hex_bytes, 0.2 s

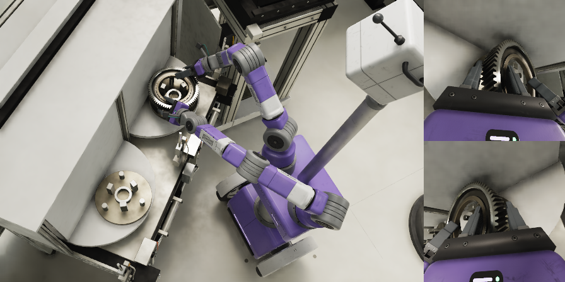R 25 1421 1041, -84 54 -3, 29 50 82, 51. L -38 1425 871, -60 47 65, 36 -57 74, 51. Camera 2221, 11 89 44, 99 -12 0

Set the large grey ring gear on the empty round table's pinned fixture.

7C282882C8008008008FD7C37D18288008008008BE
